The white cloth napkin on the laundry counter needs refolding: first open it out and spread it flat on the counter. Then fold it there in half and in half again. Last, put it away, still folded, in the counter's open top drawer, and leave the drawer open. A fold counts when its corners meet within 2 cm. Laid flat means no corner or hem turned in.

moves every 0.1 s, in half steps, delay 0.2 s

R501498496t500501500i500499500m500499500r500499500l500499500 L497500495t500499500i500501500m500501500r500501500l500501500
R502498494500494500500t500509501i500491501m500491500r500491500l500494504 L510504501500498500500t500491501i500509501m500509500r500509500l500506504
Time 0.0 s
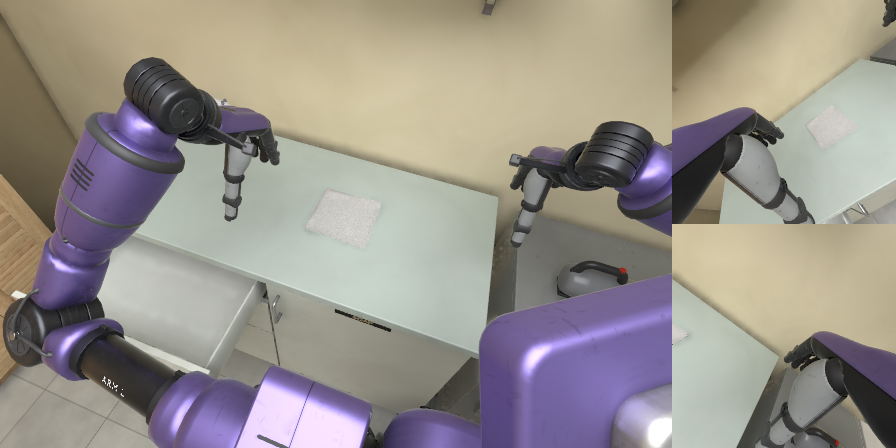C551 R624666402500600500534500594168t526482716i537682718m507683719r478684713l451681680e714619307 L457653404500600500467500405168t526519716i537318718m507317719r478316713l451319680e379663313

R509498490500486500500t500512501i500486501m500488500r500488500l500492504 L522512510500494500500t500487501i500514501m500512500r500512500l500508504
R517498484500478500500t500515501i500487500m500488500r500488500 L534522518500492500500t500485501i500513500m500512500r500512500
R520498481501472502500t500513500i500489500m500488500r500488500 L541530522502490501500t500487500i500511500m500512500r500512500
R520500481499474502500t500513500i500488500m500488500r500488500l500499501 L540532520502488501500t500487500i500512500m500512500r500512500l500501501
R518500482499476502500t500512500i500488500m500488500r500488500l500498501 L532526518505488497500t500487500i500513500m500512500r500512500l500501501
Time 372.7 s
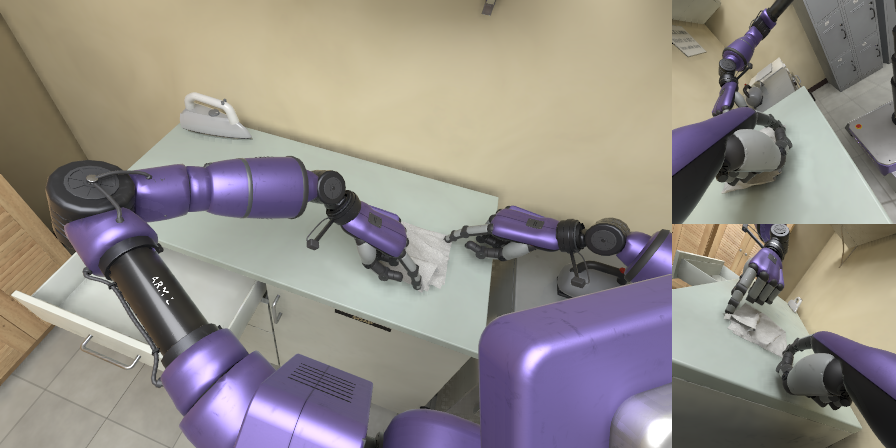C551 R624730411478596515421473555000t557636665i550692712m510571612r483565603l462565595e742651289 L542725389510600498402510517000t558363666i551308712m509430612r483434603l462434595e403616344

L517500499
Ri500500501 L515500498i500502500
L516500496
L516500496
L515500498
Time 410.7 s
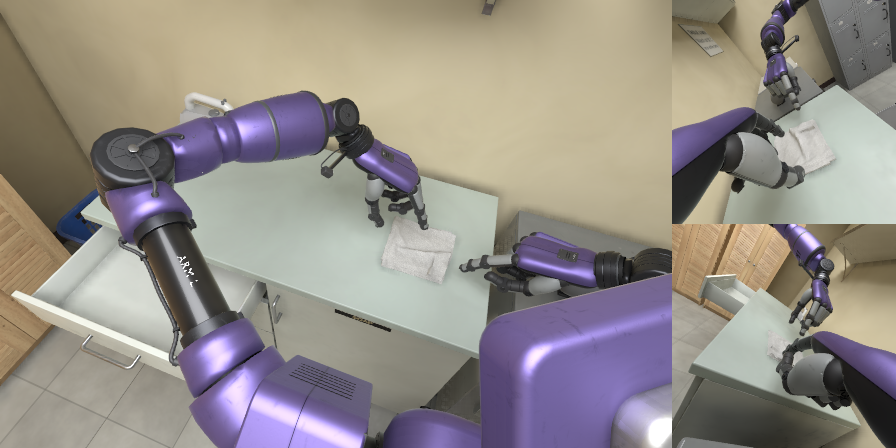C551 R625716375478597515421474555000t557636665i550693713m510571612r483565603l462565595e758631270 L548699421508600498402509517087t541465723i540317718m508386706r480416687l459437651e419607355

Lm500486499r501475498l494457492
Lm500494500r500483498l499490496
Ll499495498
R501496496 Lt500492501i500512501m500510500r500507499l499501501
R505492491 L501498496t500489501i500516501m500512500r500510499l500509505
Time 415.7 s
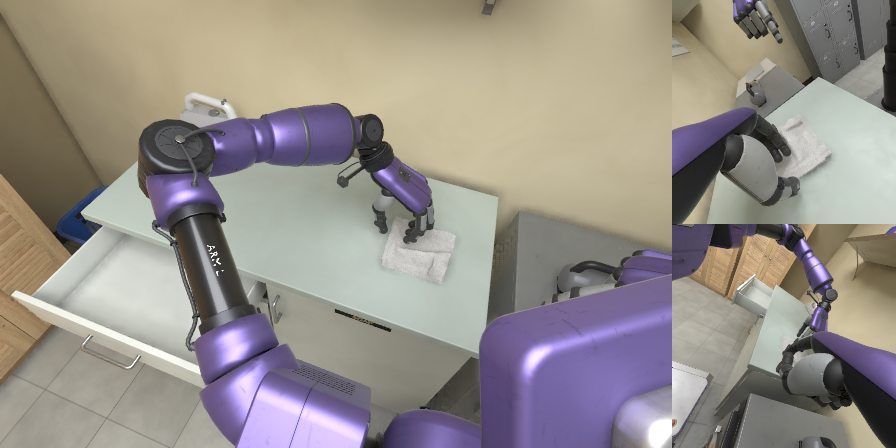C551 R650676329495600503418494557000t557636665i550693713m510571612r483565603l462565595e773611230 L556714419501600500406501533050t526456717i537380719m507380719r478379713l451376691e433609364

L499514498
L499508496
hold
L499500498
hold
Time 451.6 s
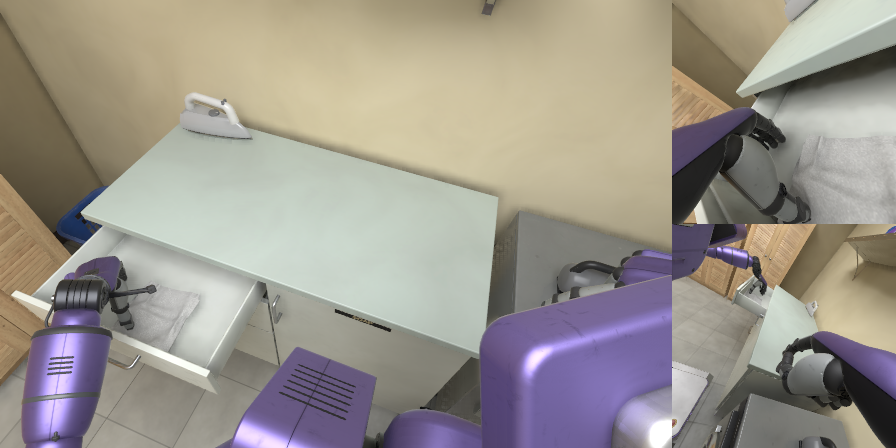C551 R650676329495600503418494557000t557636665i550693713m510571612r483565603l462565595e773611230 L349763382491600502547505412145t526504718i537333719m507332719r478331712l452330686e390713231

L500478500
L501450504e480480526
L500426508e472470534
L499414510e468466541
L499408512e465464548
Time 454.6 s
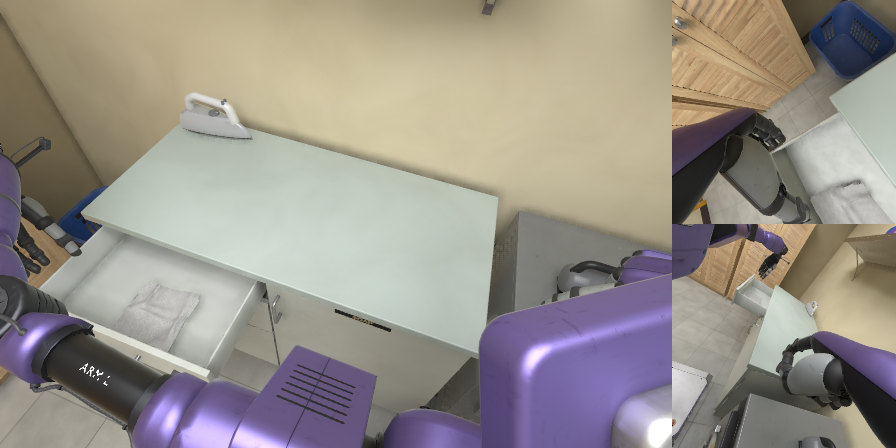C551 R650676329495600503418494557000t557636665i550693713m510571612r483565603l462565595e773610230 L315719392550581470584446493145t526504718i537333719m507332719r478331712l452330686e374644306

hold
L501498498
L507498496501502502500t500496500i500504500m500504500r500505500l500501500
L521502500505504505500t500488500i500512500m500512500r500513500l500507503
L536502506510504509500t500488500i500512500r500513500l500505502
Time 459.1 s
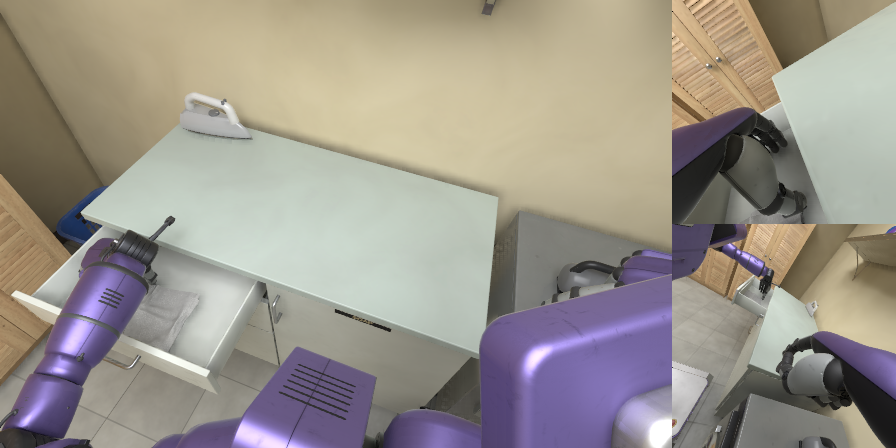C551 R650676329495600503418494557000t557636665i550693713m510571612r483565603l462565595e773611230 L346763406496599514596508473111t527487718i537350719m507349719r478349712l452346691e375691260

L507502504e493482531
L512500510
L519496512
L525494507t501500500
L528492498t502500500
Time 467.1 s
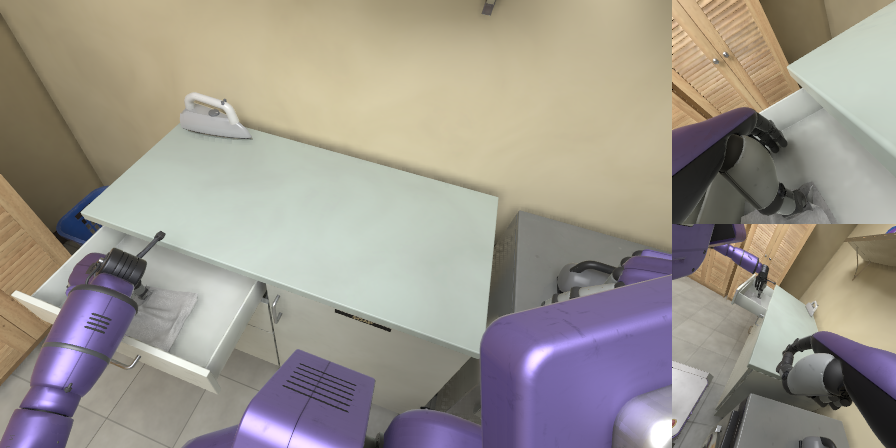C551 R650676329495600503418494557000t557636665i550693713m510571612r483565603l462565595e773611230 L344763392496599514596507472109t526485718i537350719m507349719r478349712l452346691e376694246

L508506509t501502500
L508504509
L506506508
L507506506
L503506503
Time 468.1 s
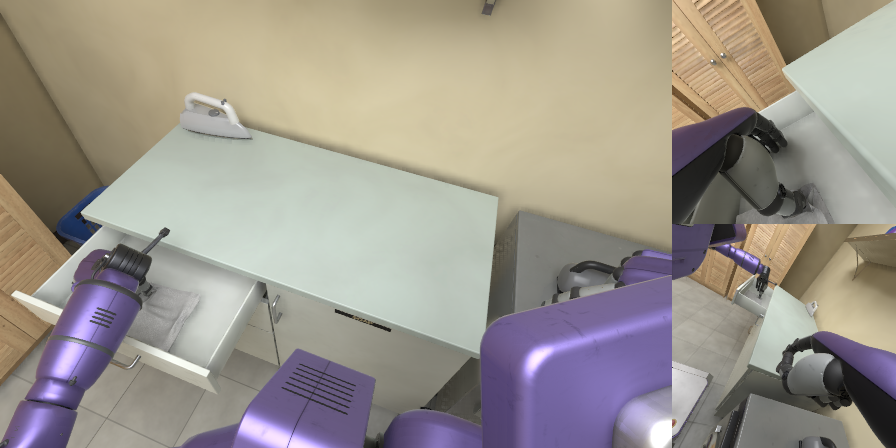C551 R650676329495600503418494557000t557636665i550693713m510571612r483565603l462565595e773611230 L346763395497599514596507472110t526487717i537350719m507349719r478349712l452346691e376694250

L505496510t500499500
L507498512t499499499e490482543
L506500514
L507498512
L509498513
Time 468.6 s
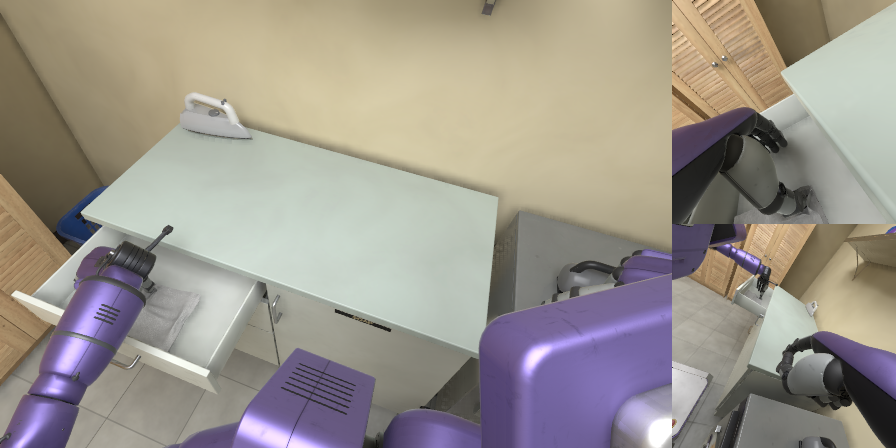C551 R650676329495600503418494557000t557637665i550693713m510571612r483565603l462565595e773611230 L347762398495599514596509473110t527486718i537350719m507349719r478349712l452346691e376693252

L509498513
L507498512
L507500512
L507500510
L505498505
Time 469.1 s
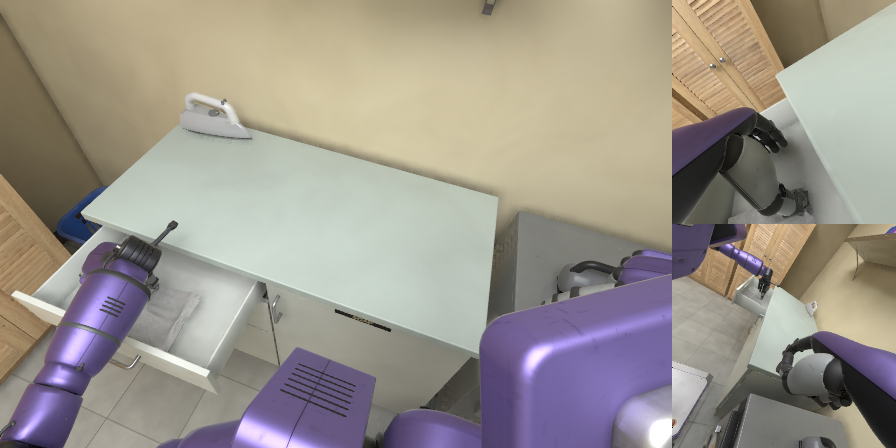C551 R650676329495600503418494557000t557636665i550693713m510571612r483565603l462565595e773610230 L349762402495599514596509473110t527486717i537350719m507349719r478349712l452346691e375693256

hold
hold
hold
L500502500
L501504498
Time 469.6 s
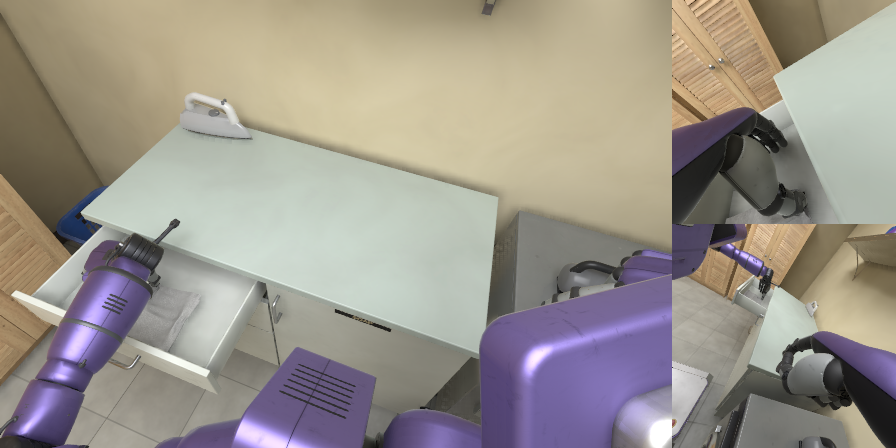C551 R650676329495600503418494557000t557636665i550693713m510571612r483565603l462565595e773610230 L350762403495599514596509473110t527486717i537350719m507349719r478349712l452346691e375692258

L497502495
L495500490
L493500490
L492500491
hold
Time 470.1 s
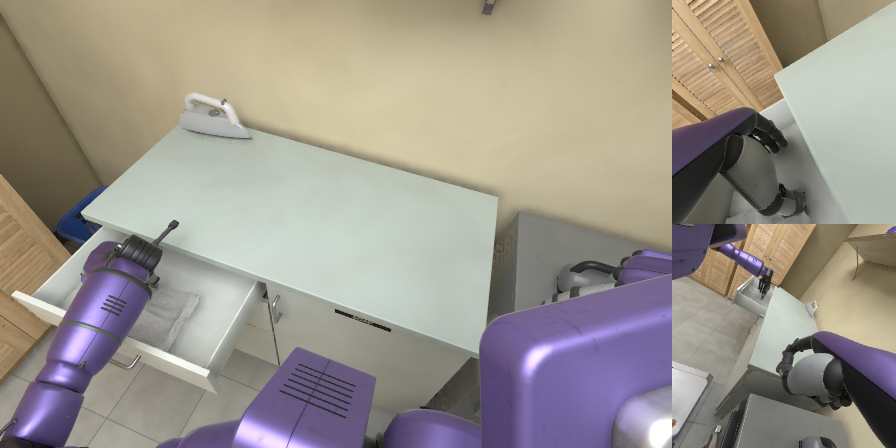C551 R650676329495600503418494557000t557637665i550693713m510571612r483565603l462565595e773610230 L349762402495599514596509473110t527486717i537350719m507349719r478349712l452346691e375693257

L499500496
Lt499500501
hold
hold
L501498498
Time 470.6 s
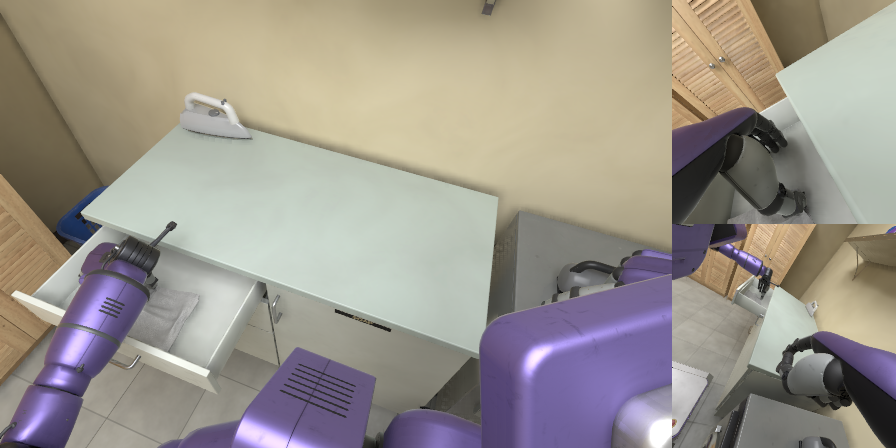C551 R650676329495600503418494557000t557637665i550693713m510571612r483565603l462565595e773610230 L348762402495599514596509473110t526487718i537350719m507349719r478349712l452346691e375693256

L499496498e492484527
L497496495
L494496492t500500499
L493498490
L493500490
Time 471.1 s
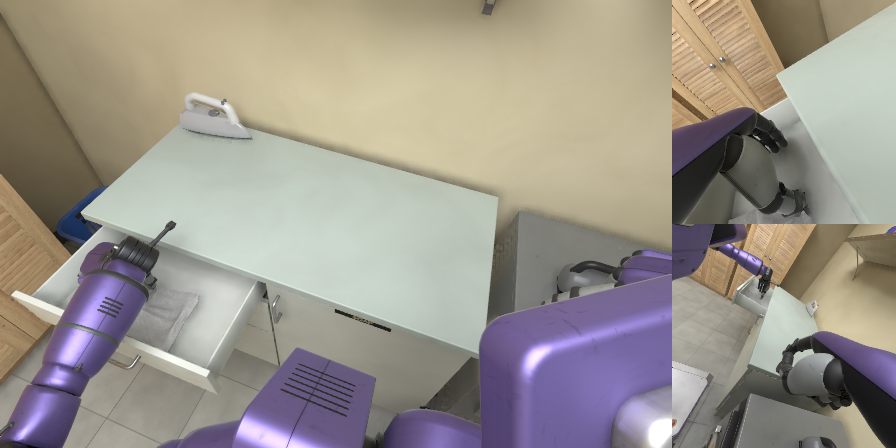C551 R650676329495600503418494557000t557636665i550693713m510571612r483565603l462565595e773611230 L348762401495599514596509473110t526486718i537350719m507349719r478349712l452346691e375692256

hold
hold
hold
hold
hold
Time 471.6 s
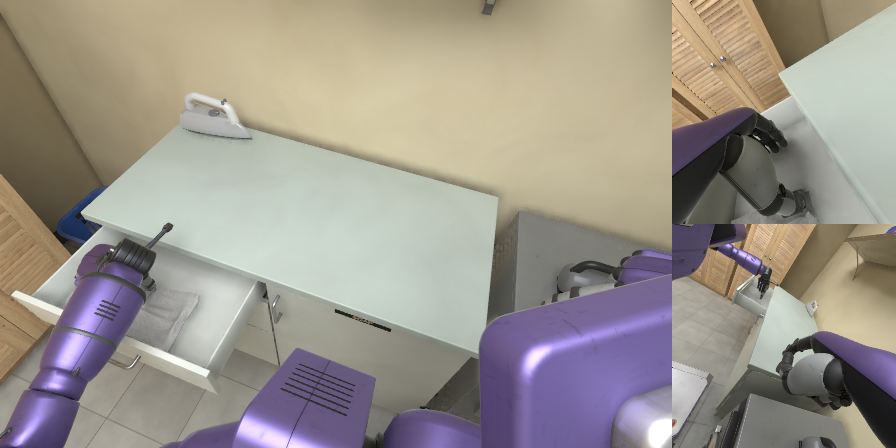C551 R650676329495600503418494557000t557636665i550693713m510571612r483565603l462565595e773611230 L347762400495599514596509473110t526486717i537350719m507349719r478349712l452346691e375693254

L499502498
L497502495
L496500493
L496498493
L496498493
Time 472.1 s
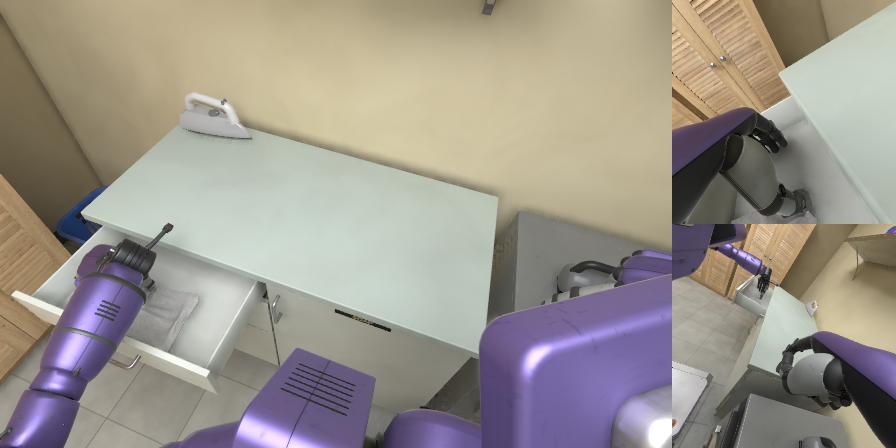C551 R650676329495600503418494557000t557636665i550693713m510571612r483565603l462565595e773611230 L346762399495599514596509473110t526486717i537350719m507349719r478349712l452346691e375693254

hold
hold
hold
hold
hold
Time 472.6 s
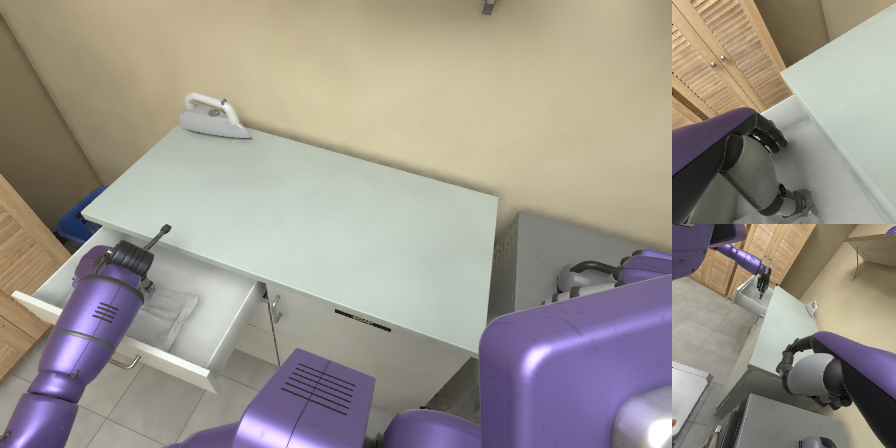C551 R650676329495600503418494557000t557636665i550693713m510571612r483565603l462565595e773611230 L345762399495599514596509473110t526486717i537350719m507349719r478349712l452346691e376693252

L497500495
L496500493
L494498492
L494498492
L494500492
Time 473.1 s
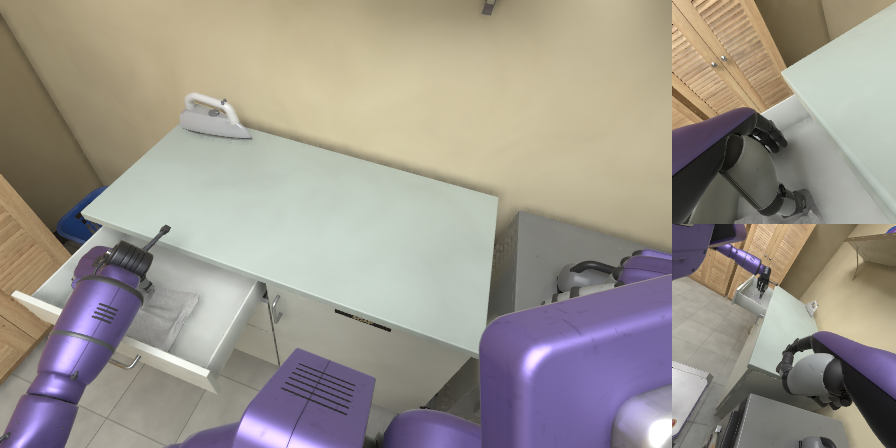C551 R650676329495600503418494557000t557636665i550693713m510571612r483565603l462565595e773611230 L345762398495599514596509473110t526486717i537350719m507349719r478349712l452346691e376694252

L496500493
hold
hold
hold
hold
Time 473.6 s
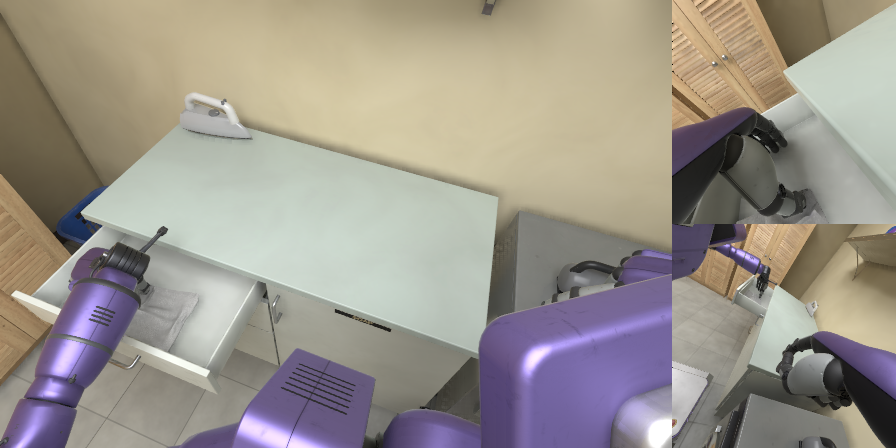C551 R650676329495600503418494557000t557636665i550693713m510571612r483565603l462565595e773611230 L344762397495599514596509473110t526486717i537350719m507349719r478349712l452346691e376694250

L499498498
L498498493
L496500491
L496500491
L496500491
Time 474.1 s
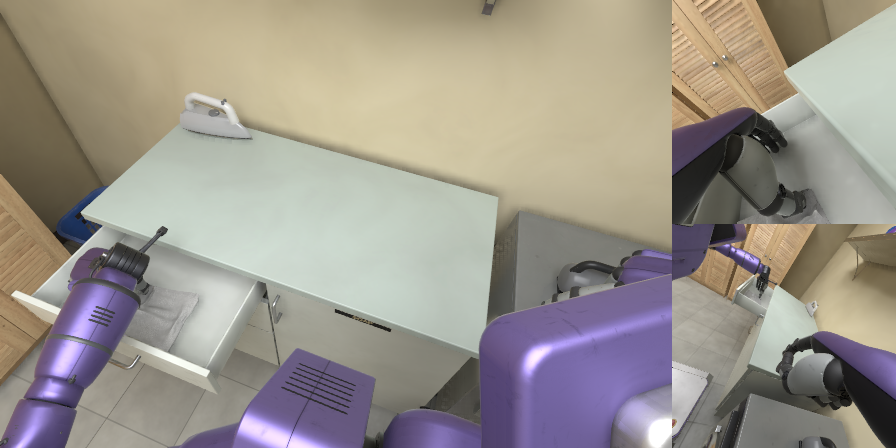C551 R650676329495600503418494557000t557636665i550693713m510571612r483565603l462565595e773611230 L343762396495599514596509473110t526486717i537350719m507349719r478349712l452346691e376694250

hold
hold
hold
L501502498
L501506498e492488527
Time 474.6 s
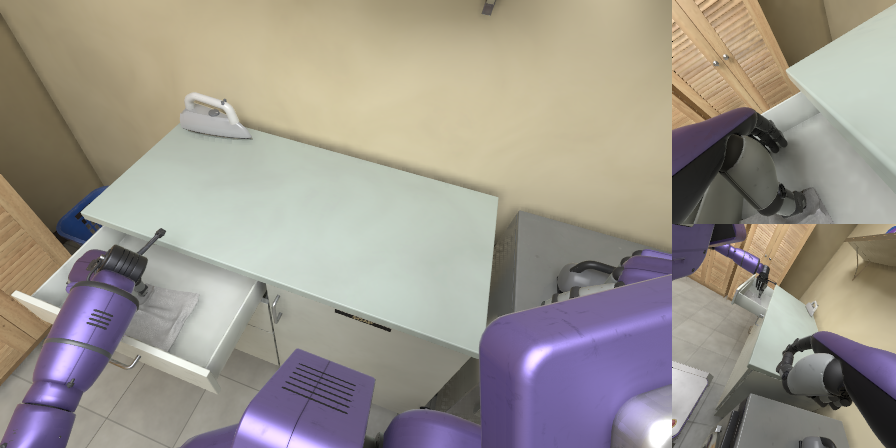C551 R650676329495600503418494557000t557636665i550693713m510571612r483565603l462565595e773611230 L343762395495599514596509473110t526486717i537350719m507349719r478349712l452346691e376695249

L501506498
L501506498
L502506501
L503506503t501500501
L505504505t501501501
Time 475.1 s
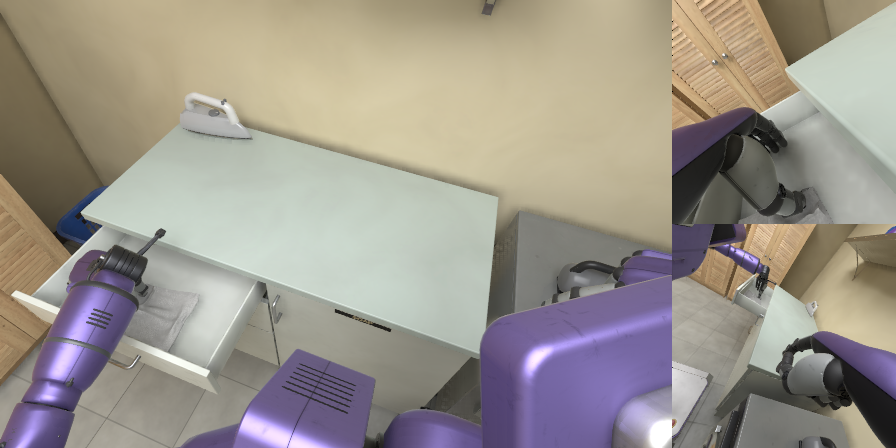C551 R650676329495600503418494557000t557636665i550693713m510571612r483565603l462565595e773611230 L343763395496599514596508473110t526486717i537350719m507349719r478349712l452346691e376694249

L506504508
L506506508
L505506505
Lt502501500
hold
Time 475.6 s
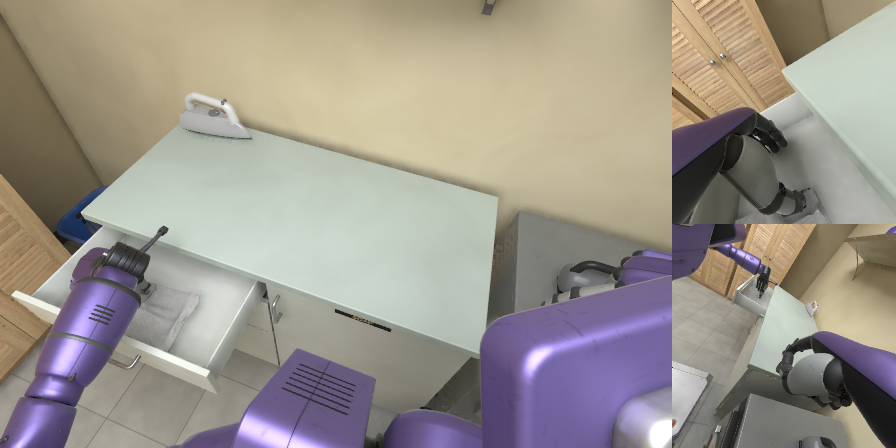C551 R650676329495600503418494557000t557636665i550693713m510571612r483565603l462565595e773611230 L345763397496599514596507472110t526486718i537350719m507349719r478349712l452346691e376694251

hold
L499482498
L499456498e491482524
L495430495e488476526
L494416492t499500500e488474528
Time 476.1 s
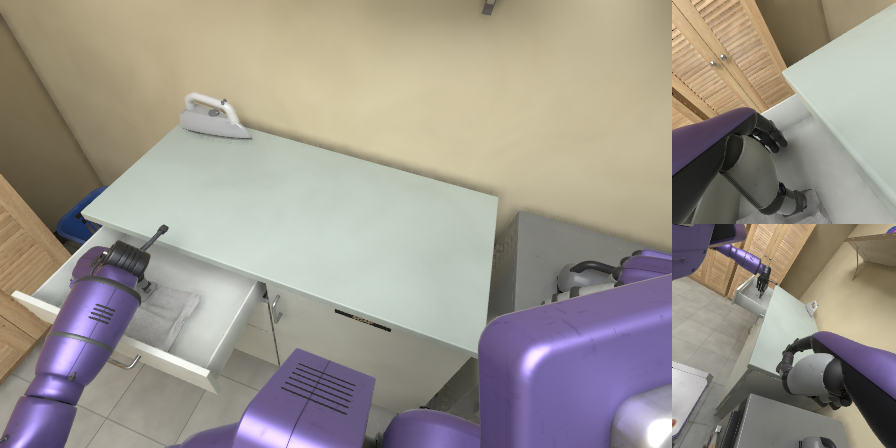C551 R650676329495600503418494557000t557636665i550693713m510571612r483565603l462565595e773611230 L345760397496599514596508472110t527486718i537350719m507349719r478349712l452346691e376694251

L490412491e487474530
L490414493e488474536
L486416492496500499500e487472538
L481422493495498496500e485466546
L468442495489496488500
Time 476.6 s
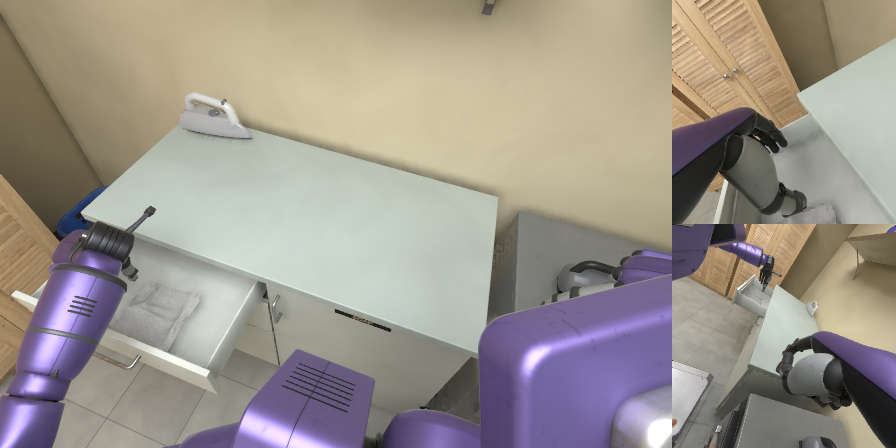C551 R650676329495600503418495557000t557636665i550693713m510571612r483565603l462565595e773611230 L342738396495599515596509473110t526486718i537350719m507349719r478349712l452346691e374690251

L457468498483494480500
L450480500480492476500
L449484498477490477500
L449480498479492479500
L449482498480492482500
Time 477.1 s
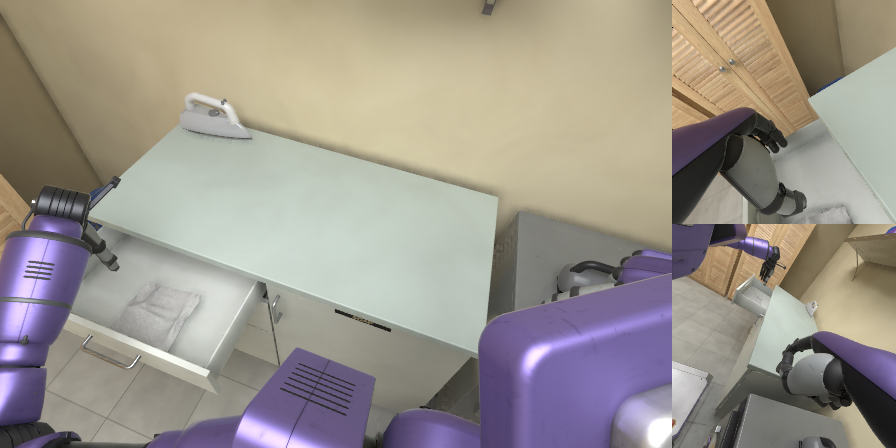C551 R650676329495600503418494557000t557637665i550693713m510571612r483565603l462565595e773611230 L334728394512599501597488477110t526486718i537350719m507349719r478349712l452346691e372683262

L447486497480490484500
L447488495479490486500
L449486496483492487500
L454486495484492489500
L459488497487494494500
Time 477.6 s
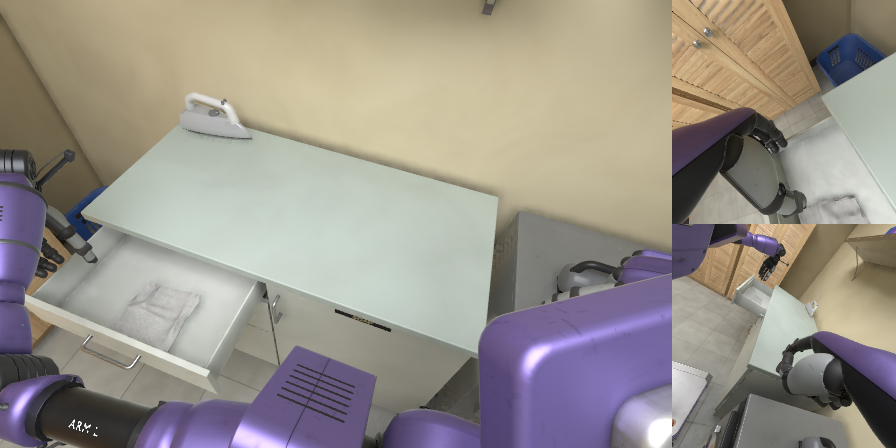C551 R650676329495600503418494557000t557636665i550693713m510571612r483565603l462565595e773611230 L322724393538591483591460490110t526486718i537350719m507349719r478349712l452346691e370666285

L466488496490494499500
L473492492491496502500
L477490493495496505500
hold
L492496498
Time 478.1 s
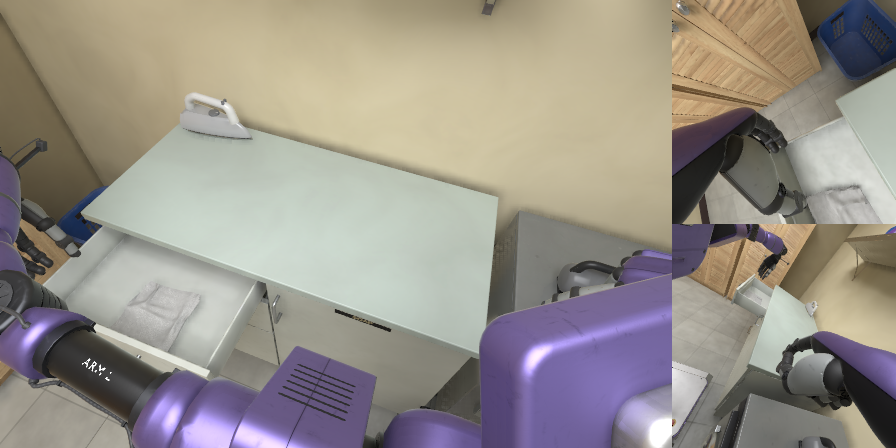C551 R650676329495600503418494557000t557636665i550693713m510571612r483565603l462565595e773610230 L315721392552581474584446499110t526486718i537350719m507349719r478349712l452346691e375643307

hold
hold
L504500495499500502500
hold
hold
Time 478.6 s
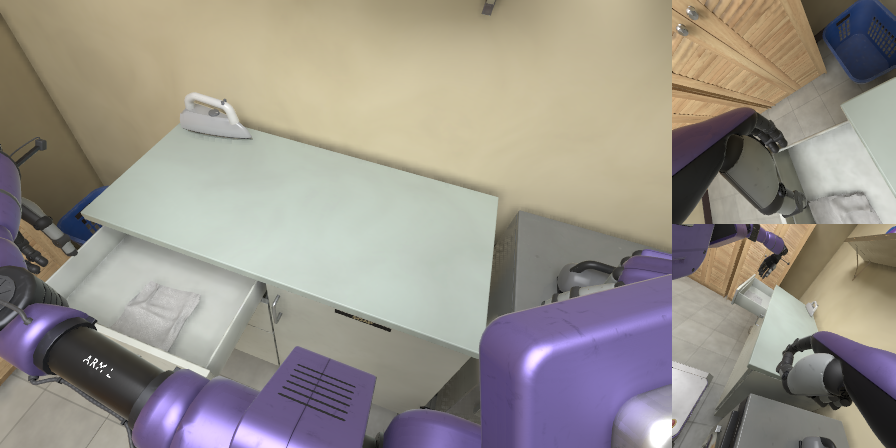C551 R650676329495600503418494557000t557636665i550693713m510571612r483565603l462565595e773610230 L313721392549583474586450500110t526486718i537350719m507349719r478349712l452346691e376642309

hold
L502496492
L504498493
L516500494503502503500
L532500497508506509500
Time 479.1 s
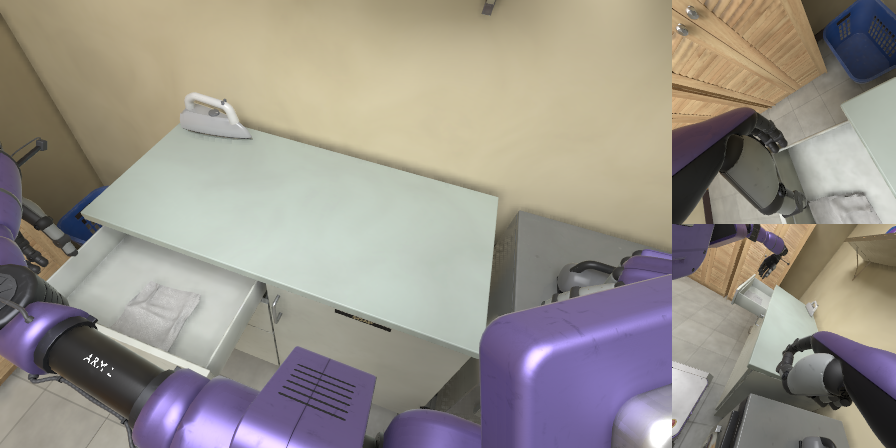C551 R650676329495600503418494557000t557636665i550693713m510571612r483565603l462565595e773610230 L313721392549583474586450501110t526486718i537350719m507349719r478349712l452346691e376642309

L543500496511508512500e480558440
L554506493510508509500e486542448
L564510495509510505500
L567512498509510505500
L571508499510512507500
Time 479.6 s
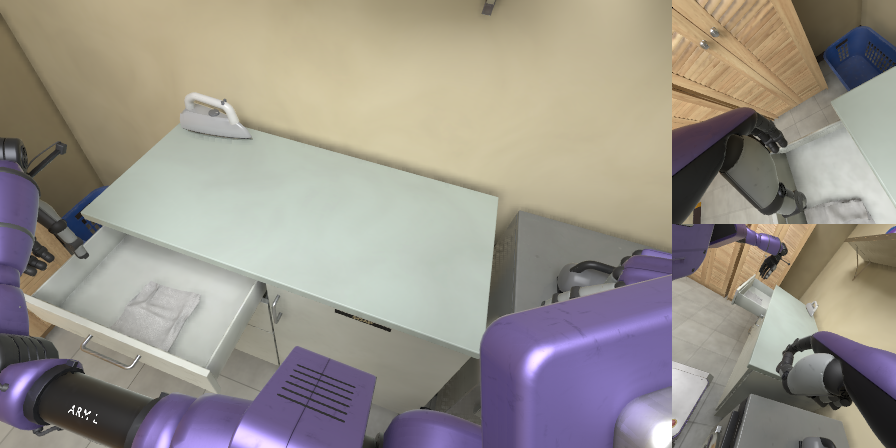C551 R650676329495600503418495557000t557636665i550693713m510571612r483565603l462565595e773610230 L320721393534592481593464493110t526486718i537350719m507349719r478349712l452346691e370659291

L576508497512512510500
L582508496514512510500e502530463
L584512499516512511500e502526463
L573534498516510511500
L561558497516508511500
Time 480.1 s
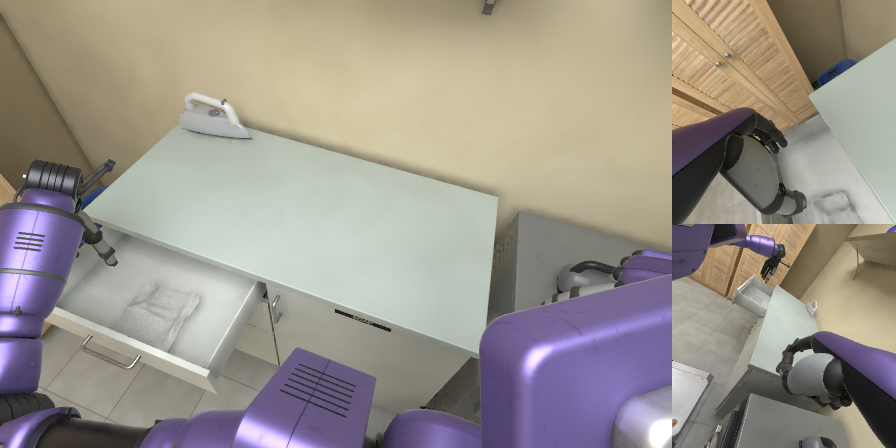C551 R650676329495600503418495557000t557637665i550693713m510571612r483565603l462565595e773610230 L339722393515599493597484479110t526486718i537350719m507349719r478349712l452346691e370676272

L551578498518506511500
L544586498518504511500e518548468
L537590496516504509500e517542476
L528588498513502504500e513528485
L516582496506502500500e508518500
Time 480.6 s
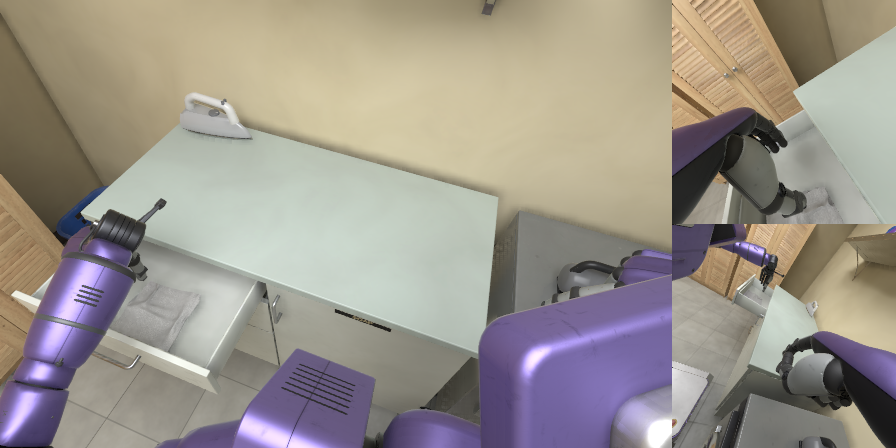C551 R650676329495600503418494557000t557637665i550693713m510571612r483565603l462565595e773611230 L352739394496599510596506473110t526486718i537350719m507350719r478349712l452346691e373689256

L505572497e505512512
L501562498e500504515
L499550498e499502518
L499536496e498500520
L501526496
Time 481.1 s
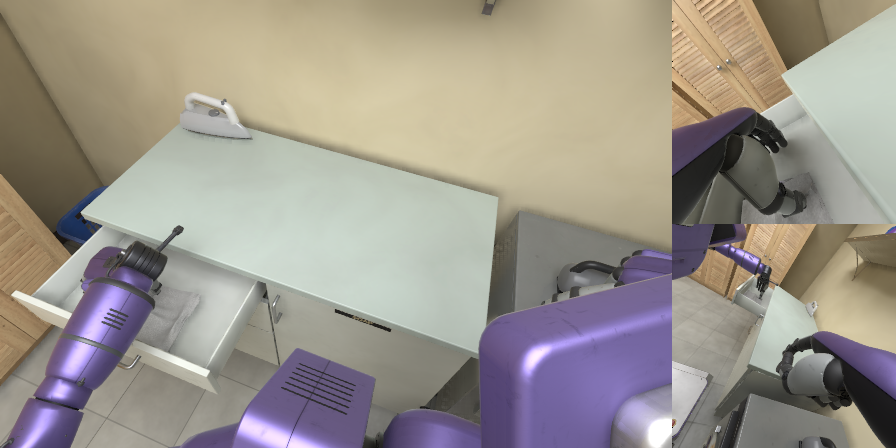C551 R650676329495600503418494557000t557636665i550693713m510571612r483565603l462565595e773611230 L355759394494599514596509472110t526486718i537350719m507350719r478349712l452346691e376695250

L501514498
hold
hold
hold
L501500496
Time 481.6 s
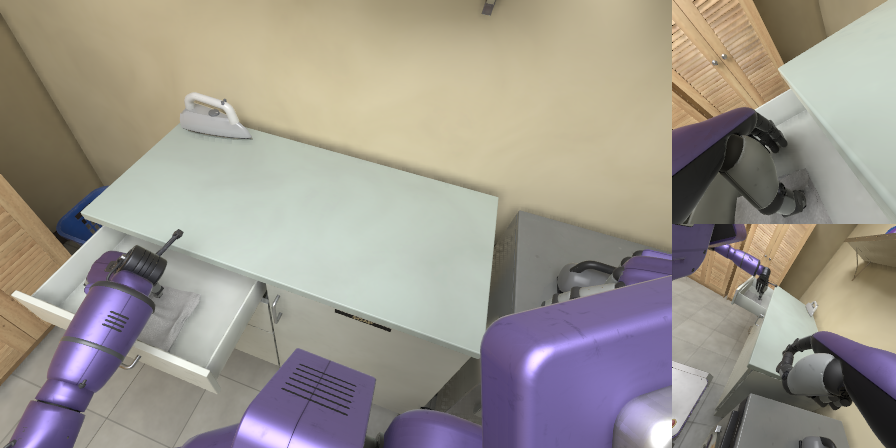C551 R650676329495600503418494557000t557636665i550693713m510571612r483565603l462565595e773611230 L355763394496599514596507472110t526486718i537350719m507350719r478349712l452346691e377696249

L501494498
L499494498
hold
L501498498
hold
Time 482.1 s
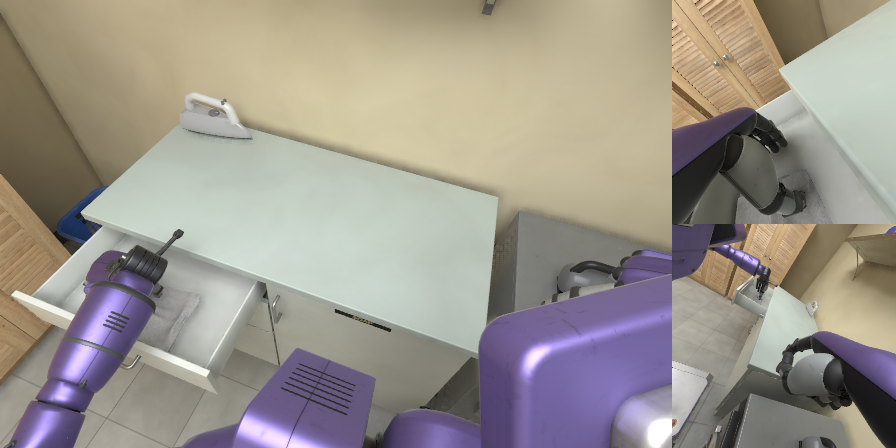C551 R650676329495600503418494557000t557636665i550693713m510571612r483565603l462565595e773611230 L355762394495599514596509473110t526486718i537350719m507350719r478349712l452346691e377696249

hold
L501500498
hold
L497502495
L494500492
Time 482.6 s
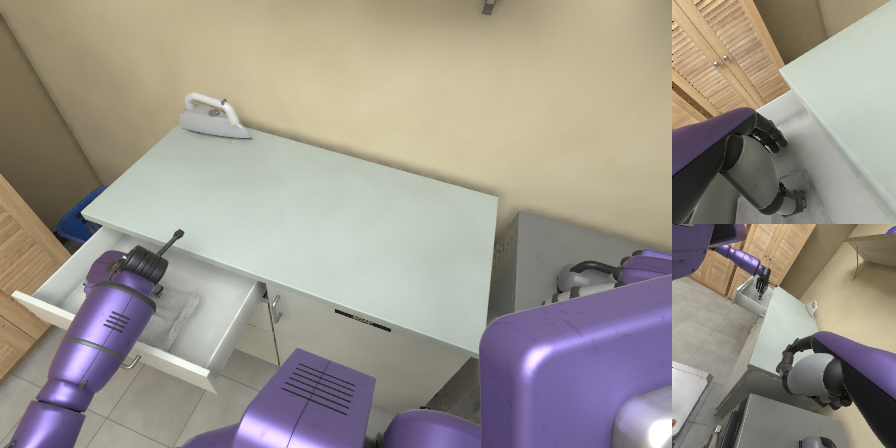C551 R650676329495600503418494557000t557636665i550693713m510571612r483565603l462565595e773611230 L355762394495599514596509473110t526486718i537350719m507350719r478349712l452346691e377696249

L494500492
L494500492
hold
hold
hold
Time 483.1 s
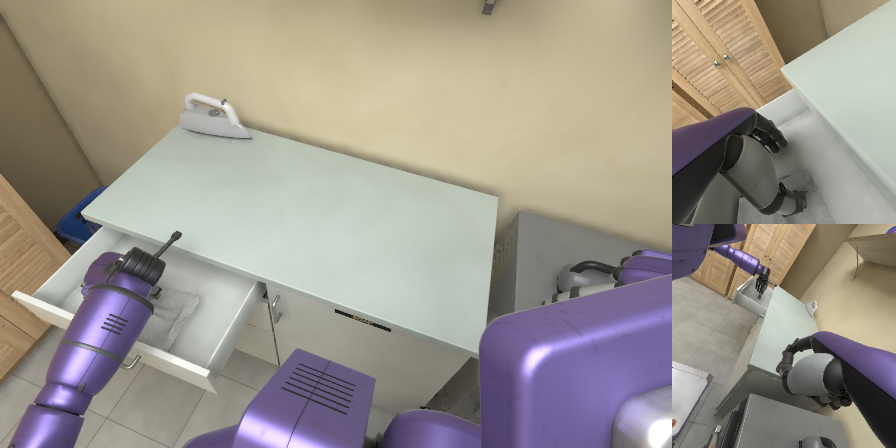C551 R650676329495600503418494557000t557636665i550693713m510571612r483565603l462565595e773611230 L354762393495599514596509472110t526486718i537350719m507349719r478349712l452346691e377696248

L501498498
hold
L498498493
L496498491
L495498490
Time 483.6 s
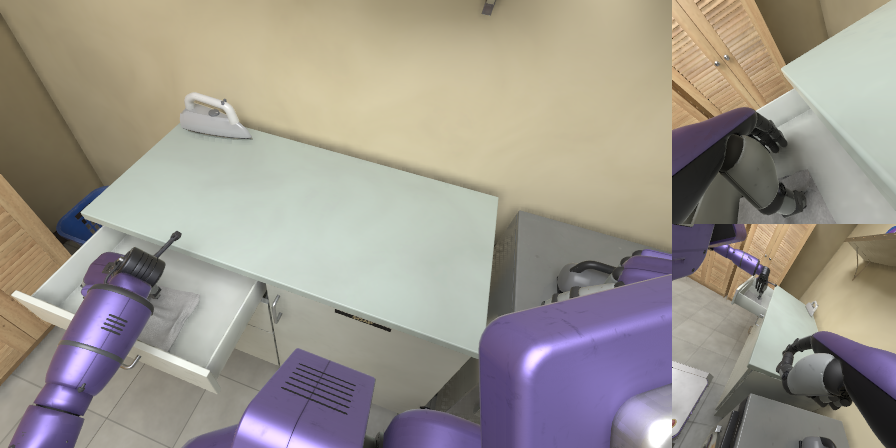C551 R650676329495600503418494557000t557636665i550693713m510571612r483565603l462565595e773611230 L354762393495599514596509473110t526486718i537350719m507350719r478349712l452346691e377696248

L494498492
L495500495
hold
hold
hold
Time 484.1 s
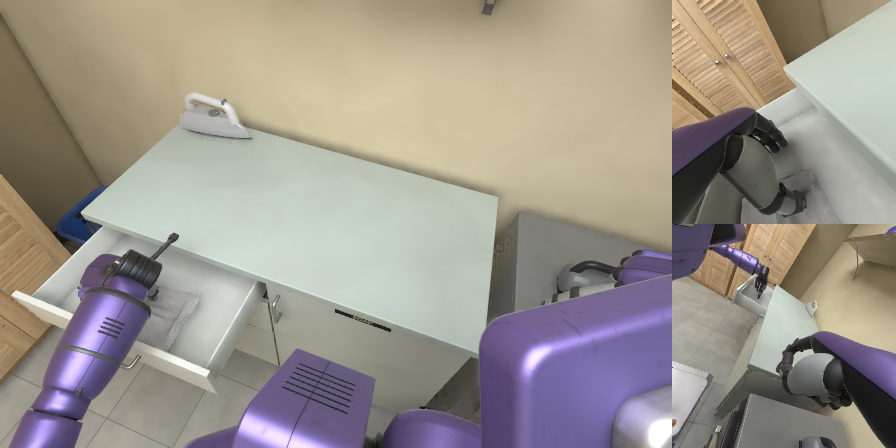C551 R650676329495600503418494557000t557636665i550693713m510571612r483565603l462565595e773611230 L352762391495599514596509473110t526486718i537350719m507350719r478349712l452346691e378697246

hold
hold
L499500496
L496500493
L495500490e493490517
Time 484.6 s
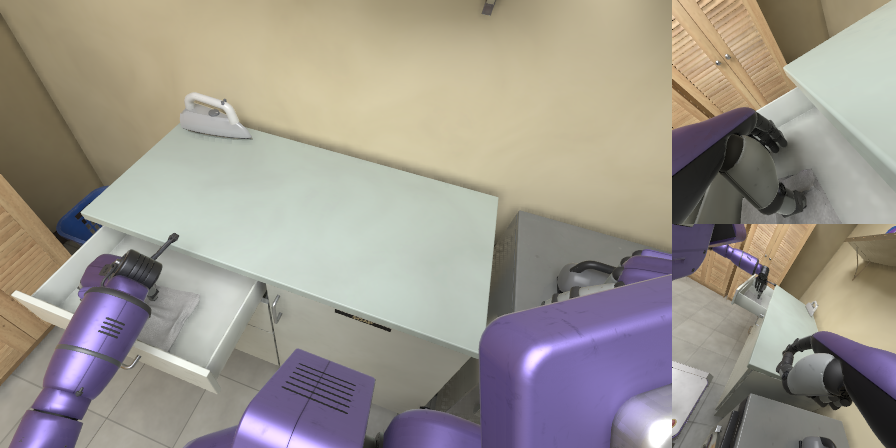C551 R650676329495600503418494557000t557636665i550693713m510571612r483565603l462565595e773611230 L352762391495599514596509473110t526486718i537350719m507350719r478349712l452346691e378697246

L496500491
L496500491
L496500493
hold
hold
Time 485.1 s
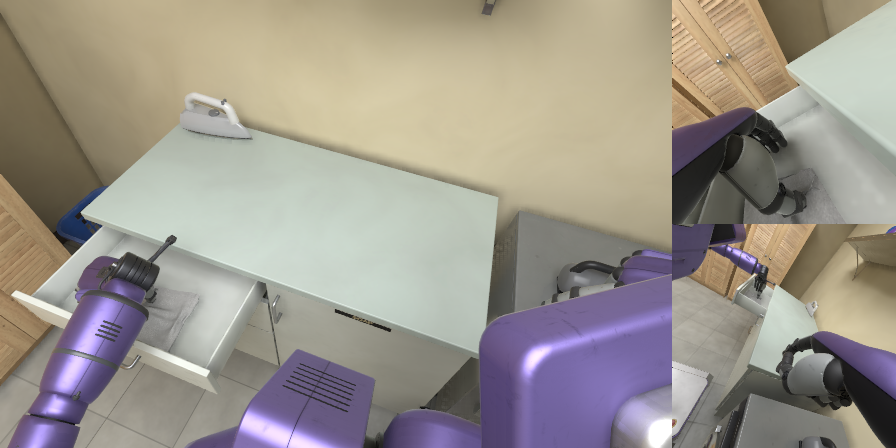C551 R650676329495600503418494557000t557636665i550693713m510571612r483565603l462565595e773611230 L351762389495599514596509473110t526486718i537350719m507350719r478349712l452346691e378696244

hold
L501498498
hold
L497498495
L494498492
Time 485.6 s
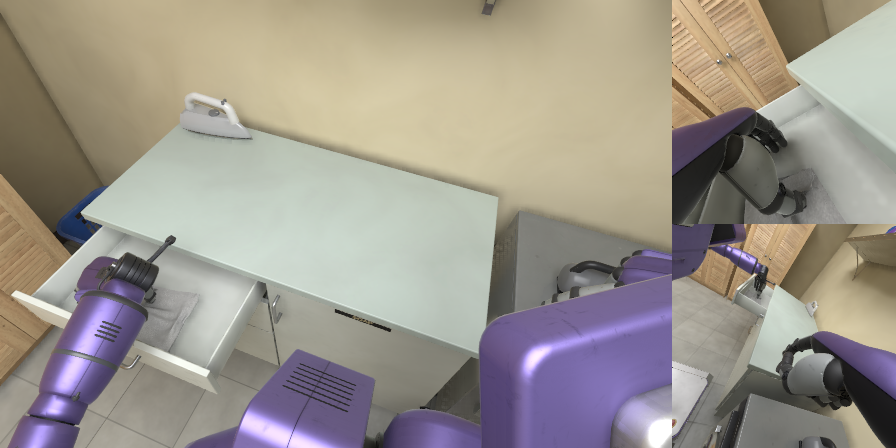C551 R650676329495600503418494557000t557636665i550693713m510571612r483565603l462565595e773611230 L351762389495599514596509473110t526486718i537350719m507350719r478349712l452346691e378697244

L495500490
L495500490
hold
hold
hold
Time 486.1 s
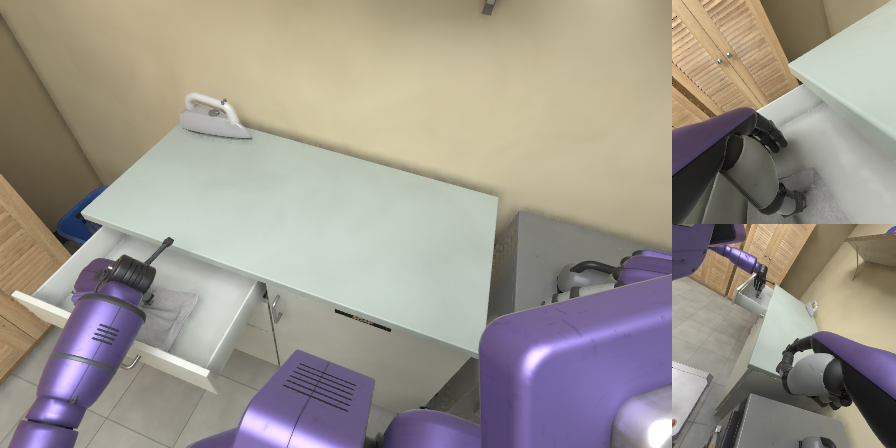C551 R650676329495600503418494557000t557636665i550693713m510571612r483565603l462565595e773611230 L350762387495599514596509473110t526486718i537350719m507349719r478349712l452346691e378697242

L499502498
L499506498
hold
L501506498
L504506501
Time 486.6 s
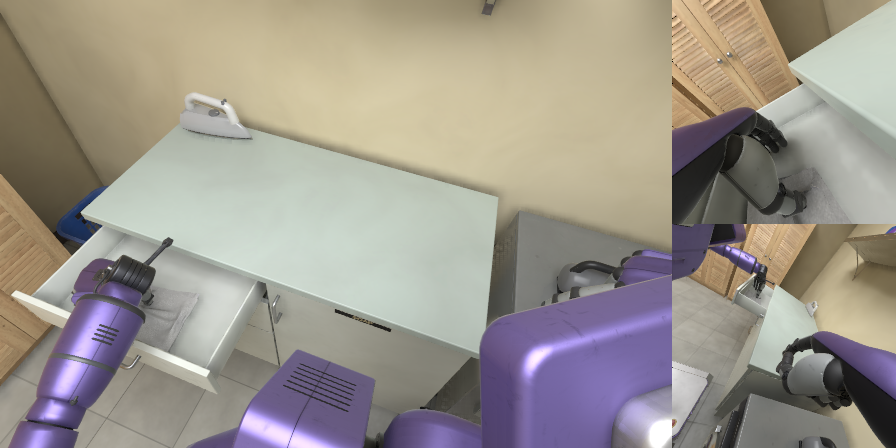C551 R650676329495600503418494557000t557636665i550693713m510571612r483565603l462565595e773611230 L350763387495599514596508473110t526486718i537350719m507350719r478349712l452346691e378697242

L505506505
L506504508
L506504508
L506504508e491490533
L507504506
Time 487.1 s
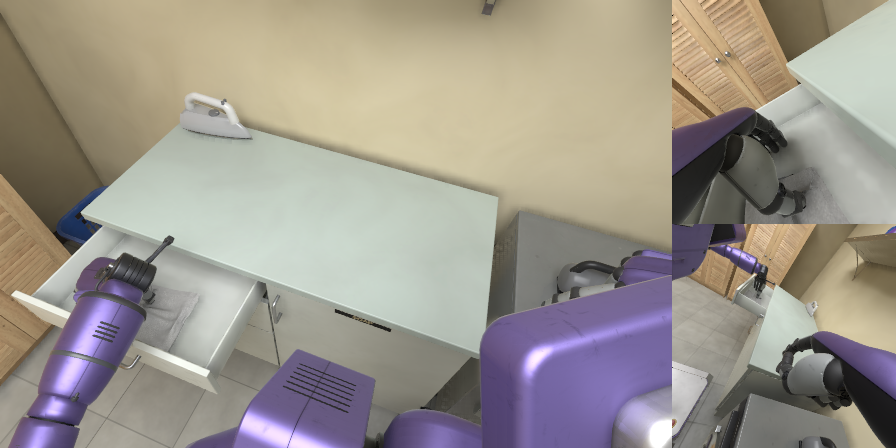C551 R650676329495600503418494557000t557636665i550693713m510571612r483565603l462565595e773611230 L351763389496599514596508472110t525486718i537350719m507350719r478349712l452346691e378697243

L505504504
Lt502501499
hold
hold
Lt501501500
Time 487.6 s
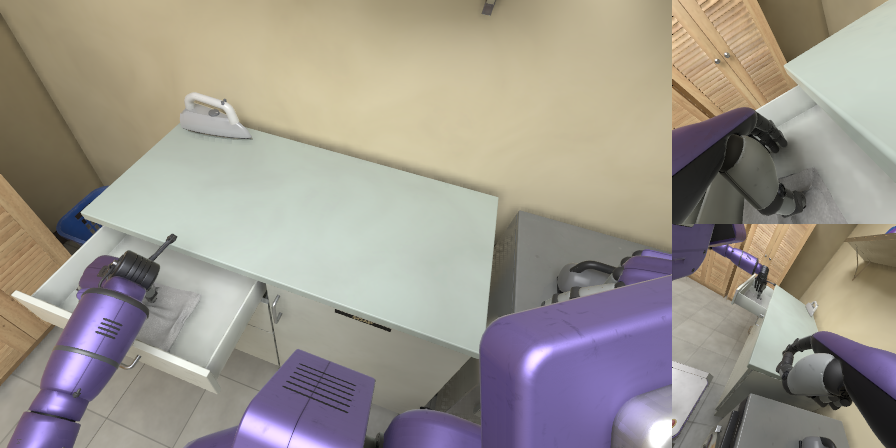C551 R650676329495600503418494557000t557636665i550693713m510571612r483565603l462565595e773611230 L352763390496599513596508472110t526486717i537350719m507350719r478349712l452346691e377696245

Lt501501501
L501486498
L498464499
L494438500e488480528
L488422499t499499500e484474533
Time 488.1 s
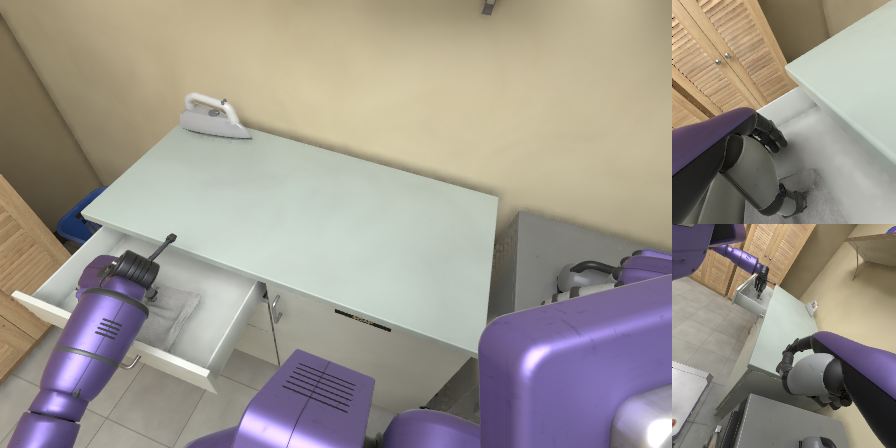C551 R650676329495600503418494557000t557637665i550693713m510571612r483565603l462565595e773611230 L352761390495599514596508473111t527487718i537350719m507350719r478349712l452346691e377696245

L484414499e484472535
L481414501e483472539
L479412502499500498500e483470545
L475418501497498497500e481466551
L464438502492496491500
